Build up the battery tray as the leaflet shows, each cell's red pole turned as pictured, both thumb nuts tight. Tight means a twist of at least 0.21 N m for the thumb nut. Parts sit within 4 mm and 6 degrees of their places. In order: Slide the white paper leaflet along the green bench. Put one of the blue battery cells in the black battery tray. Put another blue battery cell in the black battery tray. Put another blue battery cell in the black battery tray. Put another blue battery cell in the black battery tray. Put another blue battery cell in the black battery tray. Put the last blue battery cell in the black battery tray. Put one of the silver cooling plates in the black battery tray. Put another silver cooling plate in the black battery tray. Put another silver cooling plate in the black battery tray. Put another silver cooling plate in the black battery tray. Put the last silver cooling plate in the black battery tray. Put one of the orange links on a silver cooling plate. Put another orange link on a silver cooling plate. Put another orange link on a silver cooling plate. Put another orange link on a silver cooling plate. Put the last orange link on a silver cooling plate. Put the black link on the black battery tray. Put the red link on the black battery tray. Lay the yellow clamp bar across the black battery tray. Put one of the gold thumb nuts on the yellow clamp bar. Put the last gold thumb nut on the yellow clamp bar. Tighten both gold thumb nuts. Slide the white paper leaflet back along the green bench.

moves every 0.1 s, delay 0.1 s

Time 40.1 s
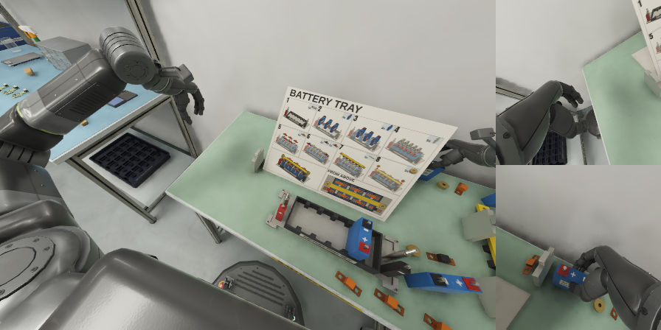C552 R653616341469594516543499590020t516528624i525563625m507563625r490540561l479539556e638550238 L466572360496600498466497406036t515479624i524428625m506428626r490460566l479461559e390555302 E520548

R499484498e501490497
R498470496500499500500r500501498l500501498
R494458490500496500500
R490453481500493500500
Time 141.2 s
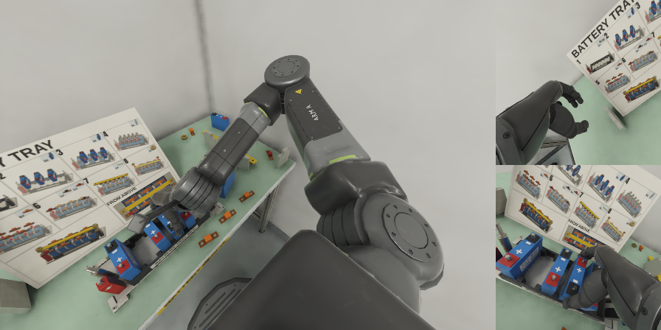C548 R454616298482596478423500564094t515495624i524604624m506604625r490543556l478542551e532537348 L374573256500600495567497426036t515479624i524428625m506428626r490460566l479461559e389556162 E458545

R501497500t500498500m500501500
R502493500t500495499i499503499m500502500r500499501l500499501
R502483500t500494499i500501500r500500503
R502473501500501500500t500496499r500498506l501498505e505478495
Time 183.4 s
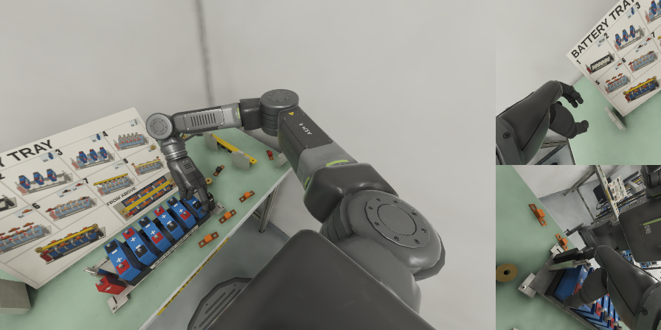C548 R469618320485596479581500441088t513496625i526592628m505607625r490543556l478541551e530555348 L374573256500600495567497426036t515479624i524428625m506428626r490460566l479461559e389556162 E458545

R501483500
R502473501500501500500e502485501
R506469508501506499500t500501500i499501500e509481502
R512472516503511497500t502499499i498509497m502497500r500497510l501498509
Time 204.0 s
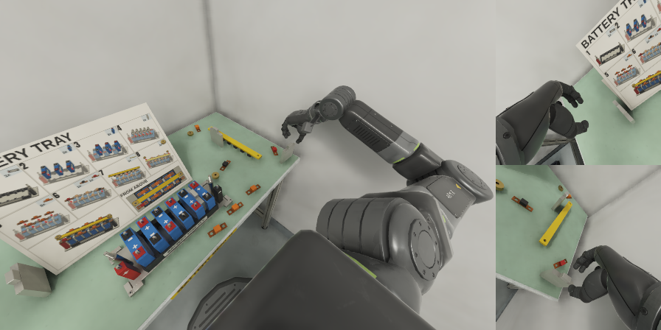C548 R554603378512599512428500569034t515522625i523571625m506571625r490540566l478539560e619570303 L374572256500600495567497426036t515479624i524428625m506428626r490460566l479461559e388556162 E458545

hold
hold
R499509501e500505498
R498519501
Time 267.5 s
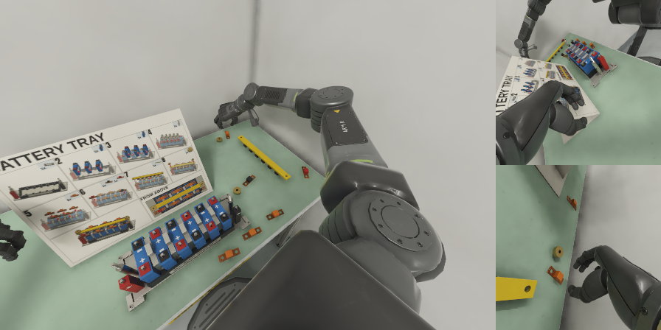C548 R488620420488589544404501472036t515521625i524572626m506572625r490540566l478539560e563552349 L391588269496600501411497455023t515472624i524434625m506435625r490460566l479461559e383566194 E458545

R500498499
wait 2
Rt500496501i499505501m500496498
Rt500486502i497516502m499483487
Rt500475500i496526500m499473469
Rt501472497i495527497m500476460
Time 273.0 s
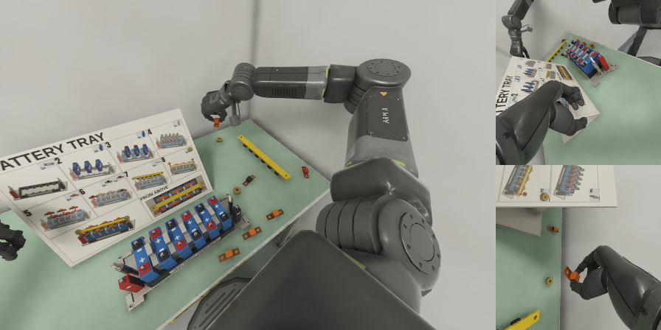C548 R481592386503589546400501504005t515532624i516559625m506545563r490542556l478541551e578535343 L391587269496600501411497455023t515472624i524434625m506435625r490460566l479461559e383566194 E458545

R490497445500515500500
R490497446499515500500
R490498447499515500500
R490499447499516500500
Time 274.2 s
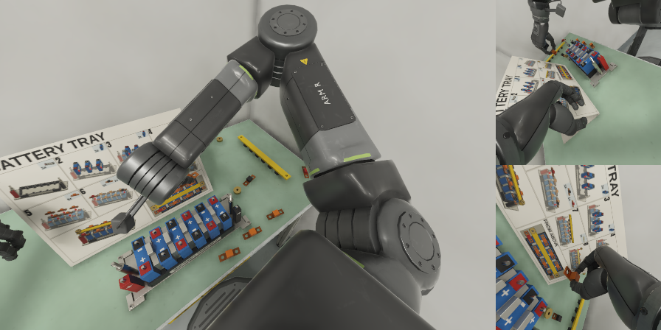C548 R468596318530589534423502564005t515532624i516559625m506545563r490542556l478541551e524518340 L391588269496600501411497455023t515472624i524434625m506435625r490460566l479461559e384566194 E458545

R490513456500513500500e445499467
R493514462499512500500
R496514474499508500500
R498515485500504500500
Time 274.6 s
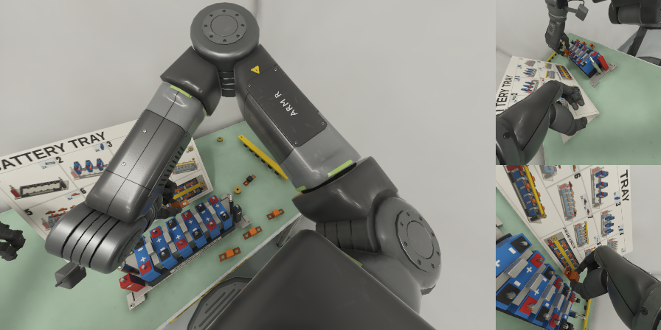C548 R464602301536589528436501577005t515532624i516559625m506545563r490542556l478541551e501518327 L391588269496600501411497455023t515472624i524434625m506435625r490460566l479461559e384566194 E458545

R500511494500502500500
R501505498
hold
hold
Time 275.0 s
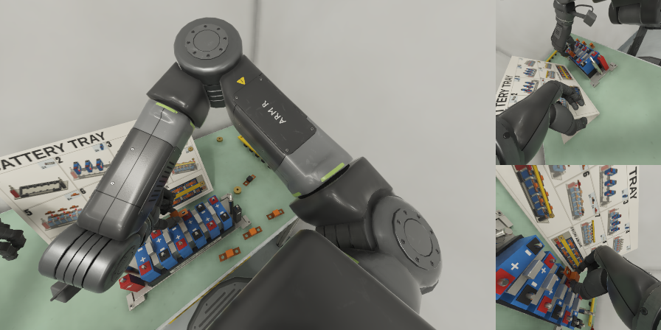C548 R464606298537589528438501579005t515532624i516559625m506545563r490542556l478541551e495522324 L391587269496600501411497455023t515472624i524434625m506435625r490460566l479461559e384566194 E458545

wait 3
R502499501
hold
R502500501
hold
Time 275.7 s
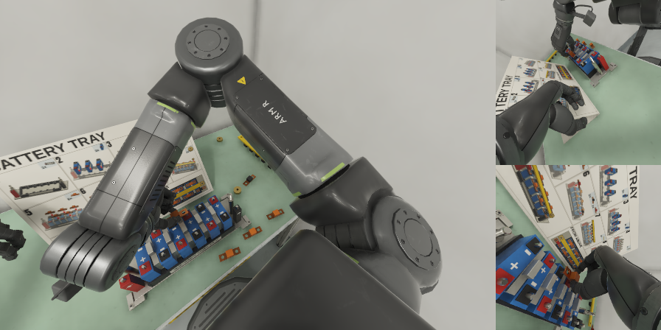C548 R464606298537589528438502579005t515532624i516559625m506545563r490542556l478541551e495522325 L391588269496600501411497455023t515472624i524434625m506435625r490460566l479461559e384566194 E458545

hold
R502499499502501502500e497495495
R503499499503503503500e495491490
R503500499
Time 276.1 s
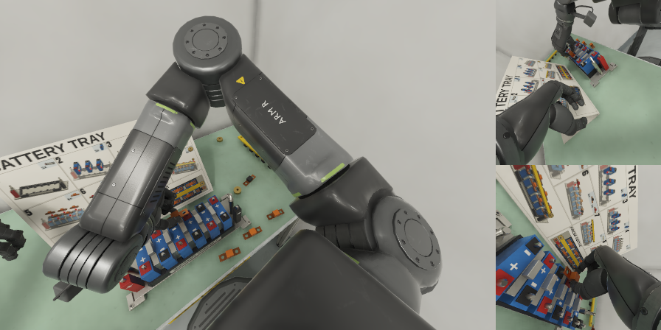C548 R464606298536589529439499579005t515532624i516559625m506545563r490542556l478541551e495521324 L391588269496600501411497455023t515472624i524434625m506435625r490460566l479461559e384566194 E458545

R503501499e497493492
R502501500
R502501500
R501502500
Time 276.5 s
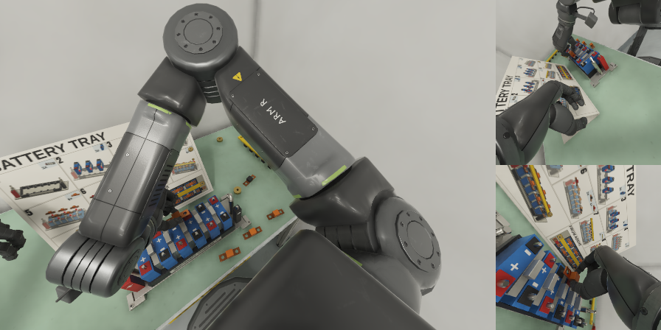C548 R464607299536589529440498580005t515532624i516559625m506545563r490542556l478541551e494518321 L391588269496600501411497455023t515472624i524434625m506435625r490460566l479461559e384566194 E458545

R501503500
R501503500
R502503500
hold
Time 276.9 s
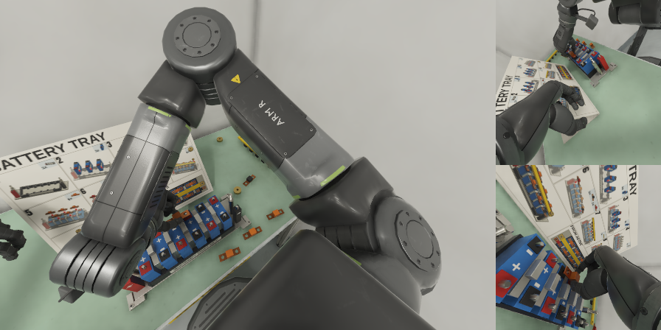C548 R464608299536589529440498580005t514532624i516559626m506545563r490542556l478541551e493519321 L391588269496600501411497455023t515472624i524434625m506435625r490460566l479461559e384566194 E458545

hold
R501503500500500500500
hold
R502502500t505516495r500501499
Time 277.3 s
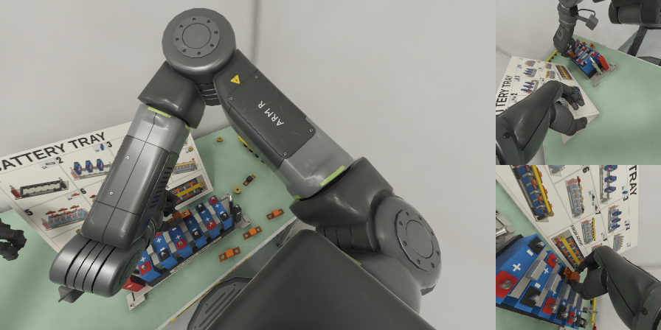C548 R464608299536589529440498580005t513532624i516560626m506545563r490542556l478541551e493519321 L391588269496600501411497455023t515472624i524434625m506435625r490460566l479461559e384566195 E458545

hold
hold
R502499500501500501500
R502497500
R502497500501500501500
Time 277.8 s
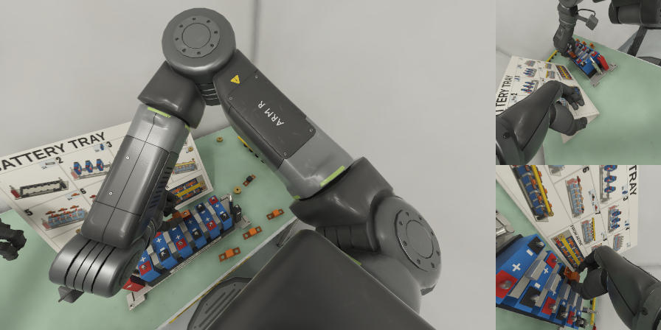C548 R464608299536589529440497580005t514532624i516560626m506545563r490543556l478541551e493519321 L391588269496600501411497455023t515472624i524434625m506435625r490460566l479461559e384566194 E458545

R502498500501500501500
R502499500
R502500501
R501501502
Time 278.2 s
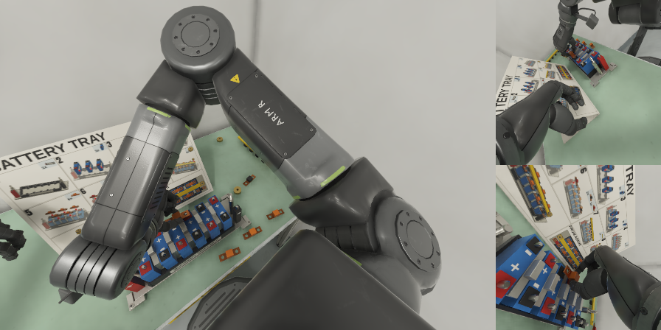C548 R464608299535589530440496580005t517532624i516559626m506545563r490543556l478541551e493519321 L391588269496600501411497455023t515472624i524434625m506435625r490460566l479461559e384566194 E458545

R500501502
R500500500
R499500499e498508502
R500500498
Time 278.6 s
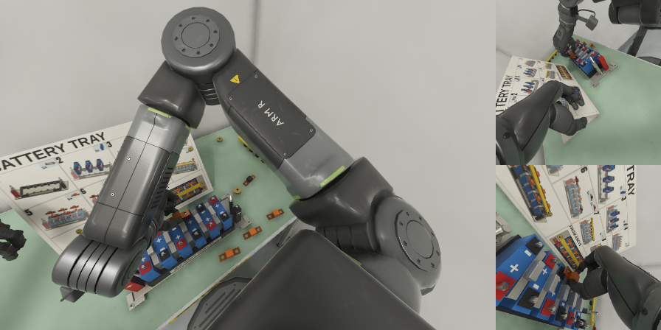C548 R464608299535589530440496580005t516532624i516559625m506545563r490543556l478541551e493519321 L391588269496600501411497455023t515472624i524434625m506435625r490460566l479461559e384566194 E458545

R501500497
R502500497
R503500497
R504500499
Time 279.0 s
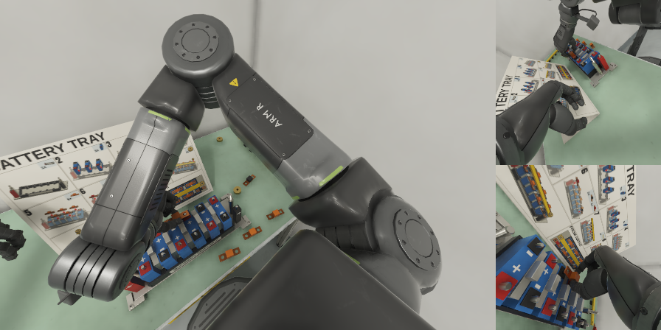C548 R464608298535589531441496580005t515532624i516559626m506545563r490543556l478541551e492521321 L391588269496600501411497455023t515472624i524434625m506435625r490460566l479461559e384566194 E458545

R504500501
R502501501
R501502500
R500503500
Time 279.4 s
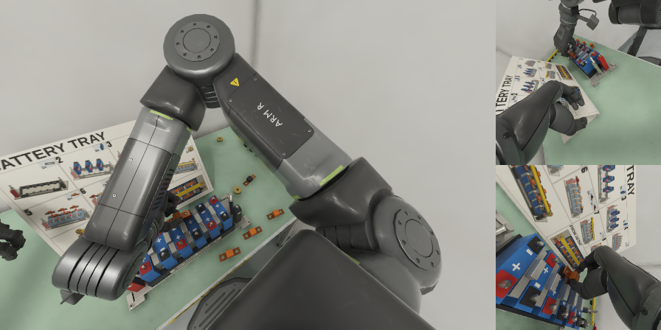C548 R464608299535589531440496580005t516533624i516560626m506545563r490543556l478541551e493521322 L391588269496600501411497455023t515472624i524434625m506435625r490460566l479461559e384566194 E458545

hold
hold
R502501499
hold
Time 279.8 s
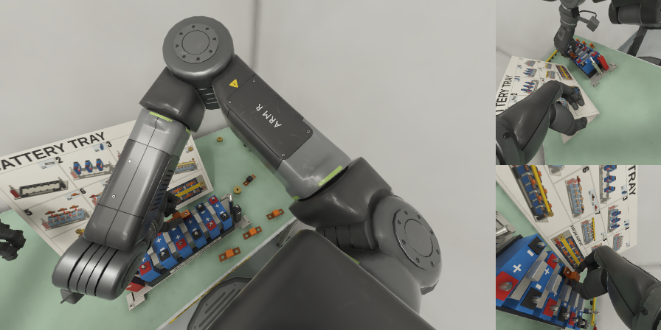C548 R464609299535589531441496580004t514533624i515560626m506545563r490543556l478541551e492521322 L391588269496600501411497455023t515472624i524434625m506435625r490460566l479461559e384566194 E458545

hold
L501498499500499500500t500501500m500499500
R502502499 L500499492500496500500t500507500i500494500m500493500
R502503499 L498499483500492500500t500509500i500492500m500491500
R502504499 L496500475500487500500
L495499471500484500500
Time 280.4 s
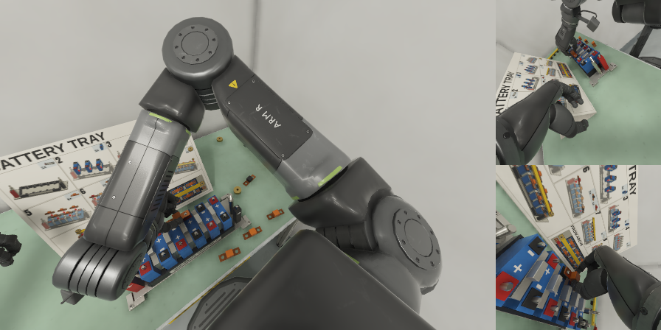C548 R464609299535589531441496580004t513534623i515560626m506545563r490543556l478541551e492522321 L390588264496600501415497448036t515479624i524428625m506427625r490460566l479461559e384566189 E458545

R502503500 L495499468500483500500
Rt505510497i503486495 L495499467500482500500
Rt502503499i501495498 L495499468500482500500
R502501501t500499500i500501500 L495498470500483500500
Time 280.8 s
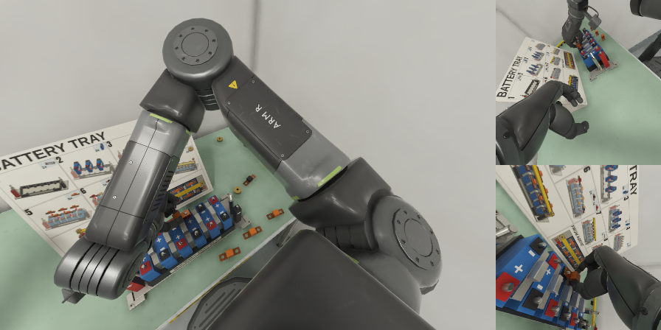C548 R464610299535589531441496580004t513534623i516561626m506545563r490543556l478541551e492522322 L389588252496600500431497428040t515481624i524426625m506426625r490460566l479461559e387564171 E458545

R501501501t500498500i499501500 L495499472500484500500
R500500501t500497501i499501500 L496499475500486500500
R501498501t501496501i500501500 L498499481499489500500
R501494502t501496501i500502500 L499499486499492500500
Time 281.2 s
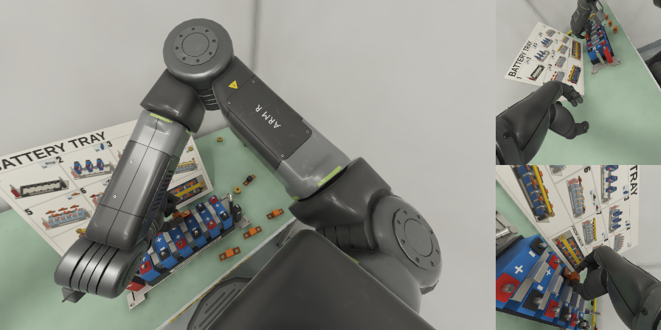C548 R463610299535589530440496580006t512533623i515564626m506545563r490543556l478541551e492522322 L387588241496600499448497414040t515481624i524426625m506426625r490460566l479461559e393558155 E458545

R502484505t501496500i500502499 L499500493500496500500
R504475510500498501500m500500501r500500501
R512477525499493501500t501492500i500507499m500501503r500498503l500498502 L501499500
R520484542498489501500i500507500m500498507r500498506l500498505
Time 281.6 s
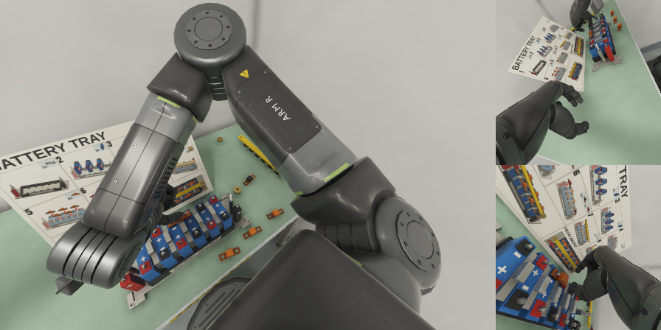C548 R464603302534589531439496579012t513529623i515566625m506545563r490542556l478541551e496518324 L386588238496600499453497412040t515481624i524426625m506426625r490460566l479461559e396555150 E458545

R525491551498486501500t502494501m500499504r500499504l501498505e567490537
R526494552498486501500m500499507r500500502l501500503e573494532
R526495553498486501500m500500505r500501504l501500502e582499528
R525495554497486501500m500500505l500500502e589506521
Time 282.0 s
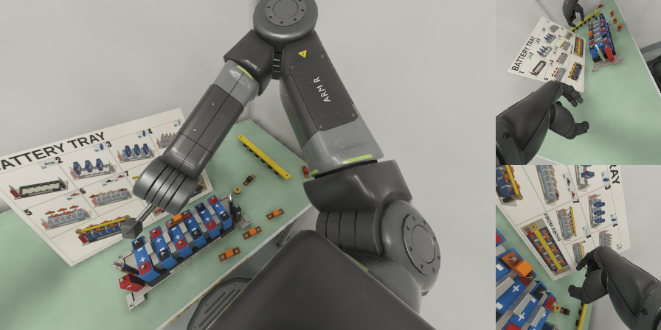C548 R474599323526590534425497566021t515522624i515572625m506544571r490541561l479539556e523514337 L386588238496600499453497412040t515481624i524426625m506426625r490460566l479461559e396555150 E458545

R524496553497485500500e591521516
R524497553498485500500r500500502l500500502e590540511
R521498553498484501500r500499501e581544501
R517498553498483501500r500499501e569539493
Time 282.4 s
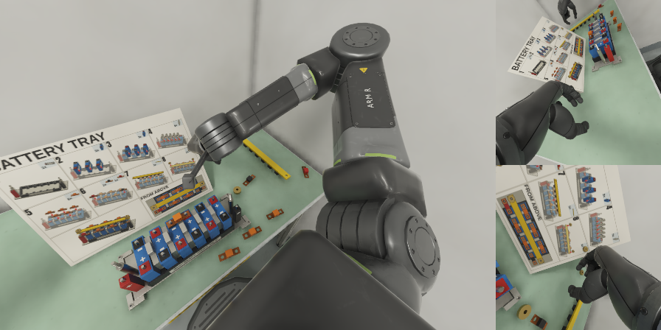C548 R483598345519592535412499548022t515521624i515573625m506544574r490541565l479539559e560522345 L386588238496600499453497412040t515481624i524426625m506426625r490460566l479461559e395554150 E458545

R511499551498481500500r500499501e550530490
R504500547498481500500e531520492
R496500542498480500500
R490499538498480500500
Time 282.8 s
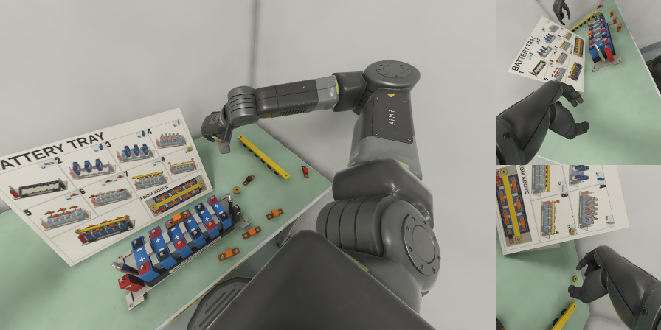C548 R486598365509593535403501523022t515521624i515573625m506544574r490540566l479539559e581535342 L386588238496600499453497412040t515481624i524426625m506426625r490460566l479461559e395555150 E458545

R484500533499480500500
R479501528499480500500
R474503524500480500500
R471503522500480500500
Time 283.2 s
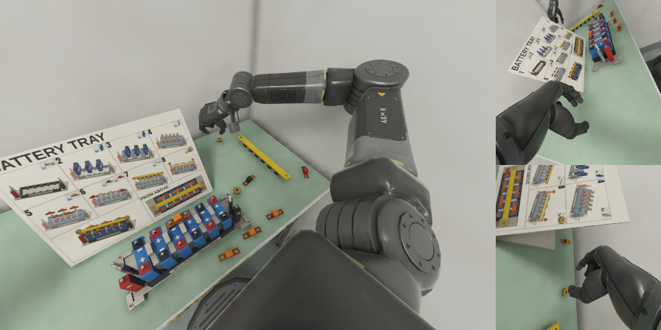C548 R479599379500594534400501495022t515521624i515573625m506544574r490540566l479539559e578535343 L386588238496600498453497412040t515481624i524426625m506426625r490460566l479461559e395555149 E458545

R469504520500480500500
R467504517499480500500
R466504513499480500500
R464504509500480501500e454513508
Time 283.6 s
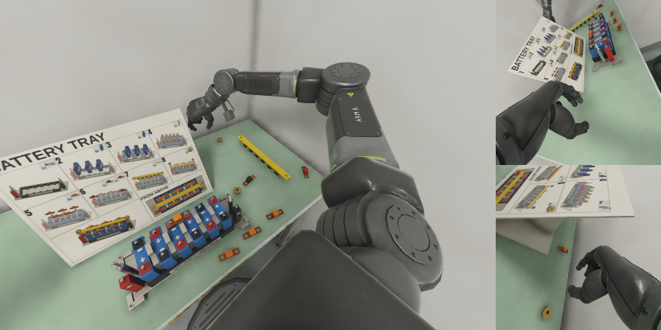C548 R465601387491595531406502467022t515521624i515573625m506544574r490540566l479539559e563539348 L386588238496600498453497412040t515481624i524426625m506426625r490460566l479461559e395555149 E458545

R460504502500480501500
R457505496501480501500
R456508487501481500500
R457513481501483500500
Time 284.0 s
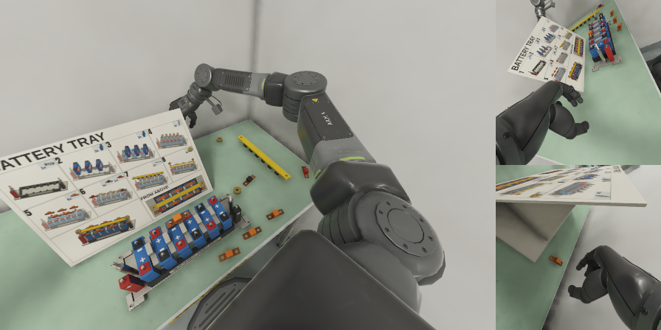C548 R448603387481595527419501441022t515521624i515573625m506544574r490540566l479539559e543545350 L386588238496600498453497412040t515481624i524426625m506426625r490460566l479461559e396555149 E458545

R466522481501487501500
R476529484501490501500e472516493
R488530491
R497524497
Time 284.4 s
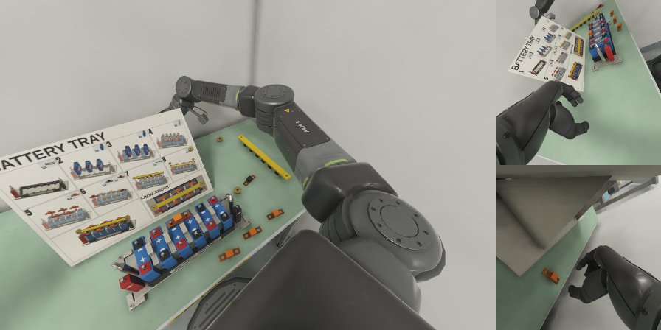C548 R434613380477594523431501427022t515521624i515573625m506544574r490540566l479539559e526552348 L386588238496600498453497412040t515481624i524426625m506426625r490460566l479461559e396554149 E458545

R502515500
R502506500
hold
R502500500500499500500
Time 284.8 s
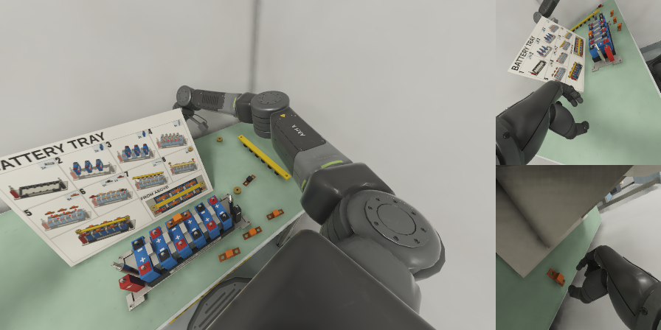C548 R434619380477594524431501427022t515521624i515573625m506544574r490540566l479539559e525556347 L386588238496600498453497412040t515481624i524426625m506426625r490460566l479461559e396555149 E458545

hold
R501499500
hold
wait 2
L502499501
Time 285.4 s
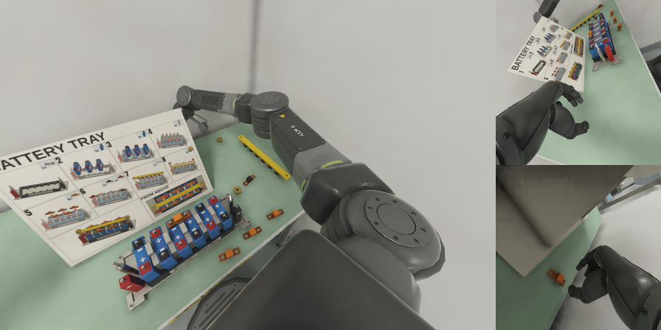C548 R434619380476594523432501427022t515521624i515573625m506544574r490540566l479539559e524556347 L386588238496600498453497412040t515481624i524426625m506426625r490460566l479461559e396555149 E458545

hold
hold
hold
R502512500
R503524500
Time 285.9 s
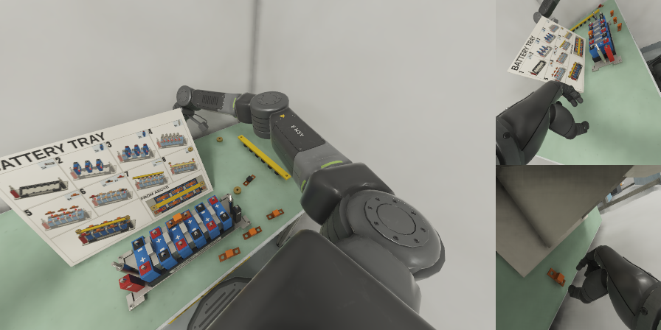C548 R434619380476594523432501427022t515521624i515573625m506544574r490540566l479539559e524556347 L386588238496600498453497412040t515481624i524426625m506426625r490460566l479461559e396555149 E458545

R503529500500501500500
R502523501t500502500i500497500
R501514499t500505500i500495500
R501505499i500495500
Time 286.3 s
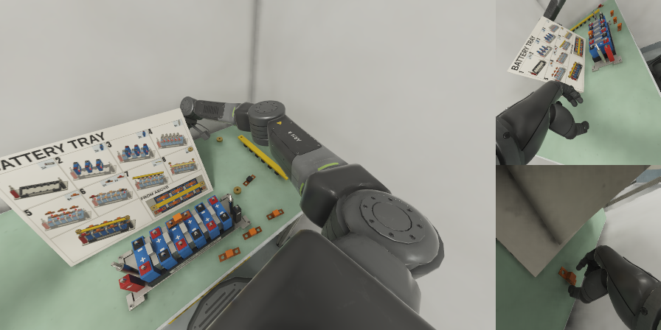C548 R435630380477594524431501427021t515522624i515572625m506544574r490540566l479539559e523562346 L386588238496600498453497412040t515481624i524426625m506426625r490460566l479461559e396555149 E458545

Rt500504500i500495500
R502500500t500504500i500495500
Ri500495500
Rt500504500i500495500
